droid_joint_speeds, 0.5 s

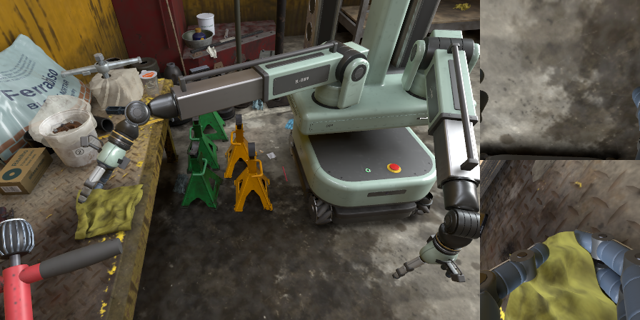R joints 70 90 227 37 -42 92, 419 -919 486, 63 -57 -53, -74 -24 -63, 18, tips 0 -18 146, 12 16 147, -12 17 147. L joints -20 72 157 0 -72 110, 566 -18 196, 0 0 -100, 0 -100 0, 126, tips 0 75 145, 12 -74 147, -12 -74 147. Torso joints 106. Camera 916 -546 1024, -73 3 -68, 8 100 -4

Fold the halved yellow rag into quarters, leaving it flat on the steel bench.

[0.04, 0.01, 0.013, 0.03, -0.03, -0.04, 0.87, 0.000, 0.000, 0.000, 0.000, 0.000, 0.000, 0.000, 0.000, 0.000, 0.00, 0.00, 0.000, 0.00, 0.00, 0.00, 0.00, 0.000, 0.000, 0.000, 0.000, 0.000, 0.000, 0.000, 0.000, 0.000, 0.000]
